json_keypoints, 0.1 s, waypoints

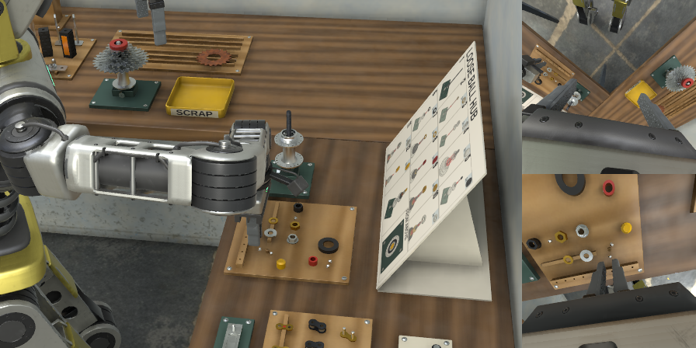R 394 -186 33, 0 0 -100, -51 -86 0, 13. L 319 121 324, 0 0 -100, 0 100 0, 110. Base. Camera 1 -1300 1046, 28 75 -60, 93 -36 -3
{"right": {"points": [393.8, -185.8, 152.9, 402.5, -171.8, 32.9, 385.7, -200.1, 32.8]}, "left": {"points": [319.2, 121.1, 444.0, 319.1, 186.1, 323.9, 319.2, 56.1, 324.0]}, "base": [0.0, 0.0, 0.000]}

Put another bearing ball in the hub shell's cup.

{"right": {"points": [392.4, -188.9, 150.0, 401.0, -174.4, 30.1, 383.9, -202.5, 30.0]}, "left": {"points": [319.2, 121.5, 443.9, 319.2, 186.4, 323.8, 319.2, 56.4, 323.9]}}
